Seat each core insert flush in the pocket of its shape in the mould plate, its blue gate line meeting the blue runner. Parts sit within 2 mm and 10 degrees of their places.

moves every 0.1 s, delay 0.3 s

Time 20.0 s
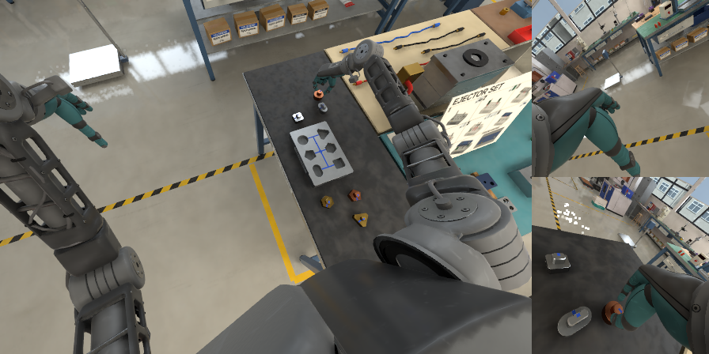C572 R563659403500600500413500550017t515525624i515570625m506543573r490540565e605608307 L399590309500600500559500419096t515512623i521394624m504394625r487393622e420605226

R500504501
R500503500
hold
hold
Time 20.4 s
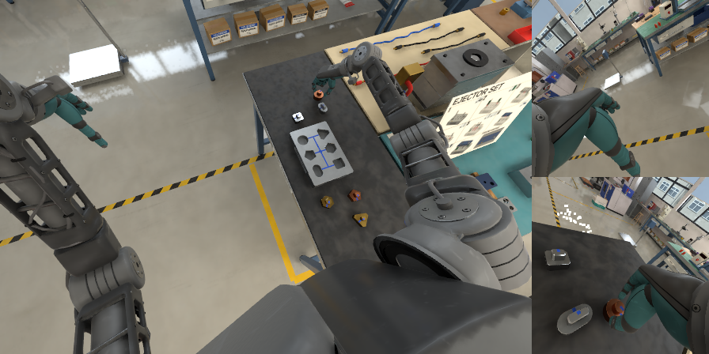C572 R563661403500600500413500550022t515521624i515572625m506544575r490540566e604608307 L399590309500600500559500419096t515512623i521394624m504394625r487393622e420605226

hold
Rt500504500i500497500
hold
Rt500504500i500497500
Rt500503500i500497500
Rt500503500i500497500
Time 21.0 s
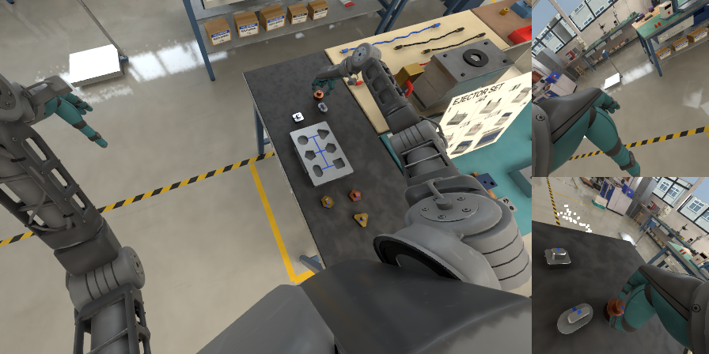C572 R563662403500600500413500550019t515523624i516571625m506544575r490540566e604608307 L399590309500600500559500419096t515512623i521394624m504394625r487393622e420605226

Ri500497500
Rt500503500i499497500
Rt500503500i499496500
Rt500503500
Rt499500500i500499500
Rt500504499i501494498m500500498r500500498
Rt501510497i502489496m500500497r500500497
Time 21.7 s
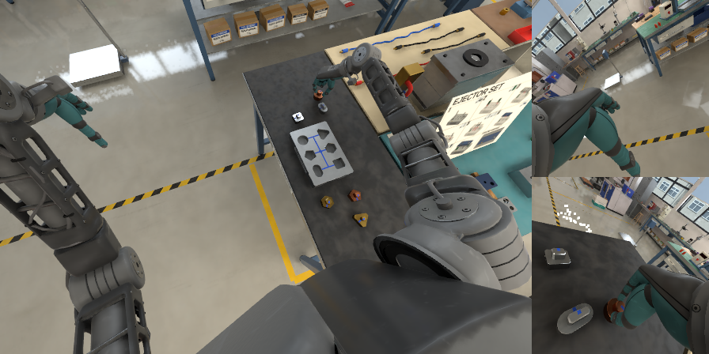C572 R563662403500600500413500550011t515529624i515567625m506543574r490540566e604608307 L399590309500600500559500419096t515512623i521394624m504394625r487393622e420605226

Rt501514496i502485495m500500497r500500497
Rt501513496m500500497r500500497
Rt501513496i502487496m500500497r500500497
Rt501514496i502487496m500500497r500500497
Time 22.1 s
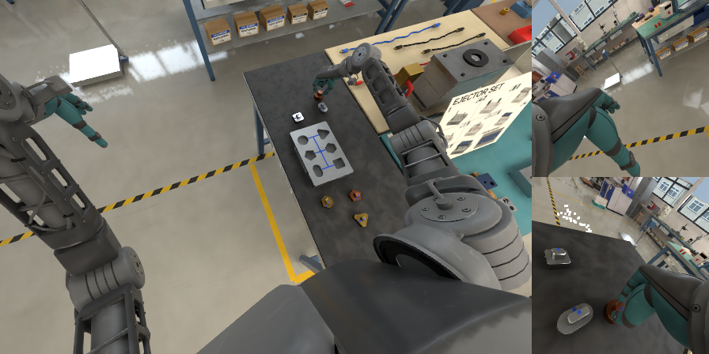C572 R563662403500600500413500550007t515532624i516564624m506544573r490540565e604608307 L399590309500600500559500419096t515512623i521394624m504394625r487393622e420605226

Rm500500497r500500497
Rt501509498i501491498m500500497r500501497
Rt501504499i500496499m500500497
Rt500501500i500498500m500500497r500501498
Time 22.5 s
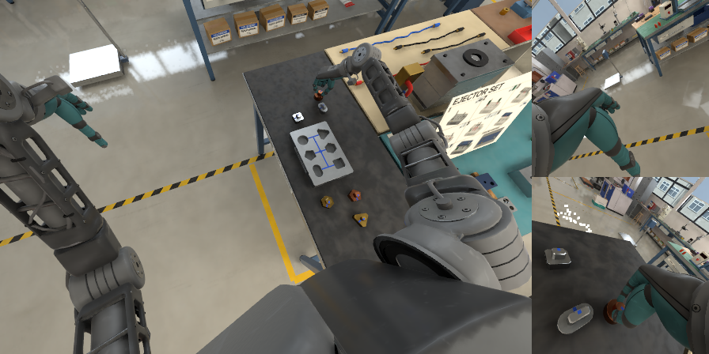C572 R563662403500600500413501550006t515533623i516563624m506544569r490540560e604609307 L399590309500600500559500419096t515512623i521394624m504394625r487393622e420605226

Rt500501500i500499500m500500497r500501498
R500500500i500497500m500501498
Rt500504499i500497499m500501498r500501499
Ri500497499
